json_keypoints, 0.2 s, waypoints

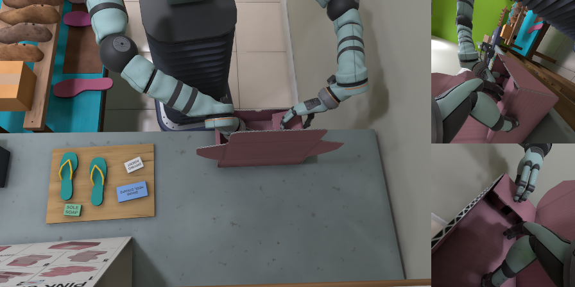R 547 104 13, 5 0 -100, 40 92 2, 81, tips 12 -7 102, 18 89 104, 2 91 105. L 534 239 74, 38 -17 -91, 8 99 -15, 51, tips 13 -12 105, 16 -79 104, 3 -73 103. Base. Camera 857 -96 981, -33 10 -94, 19 98 4
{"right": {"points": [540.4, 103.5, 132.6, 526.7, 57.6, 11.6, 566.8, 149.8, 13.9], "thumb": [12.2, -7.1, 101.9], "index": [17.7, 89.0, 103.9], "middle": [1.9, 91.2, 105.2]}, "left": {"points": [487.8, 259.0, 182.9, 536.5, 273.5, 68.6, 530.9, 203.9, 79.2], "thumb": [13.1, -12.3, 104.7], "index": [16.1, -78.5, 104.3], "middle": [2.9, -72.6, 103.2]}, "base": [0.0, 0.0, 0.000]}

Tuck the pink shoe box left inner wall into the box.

{"right": {"points": [541.1, 104.4, 122.0, 527.6, 61.7, 2.1, 562.9, 143.7, 2.1], "thumb": [16.8, -6.5, 102.7], "index": [17.7, 89.1, 103.8], "middle": [5.5, 80.8, 107.2]}, "left": {"points": [505.8, 254.9, 156.5, 545.1, 275.2, 41.7, 541.7, 221.5, 43.7], "thumb": [13.1, -19.3, 103.6], "index": [17.4, -60.2, 104.3], "middle": [3.8, -65.1, 104.3]}, "base": [0.1, 0.0, 0.000]}
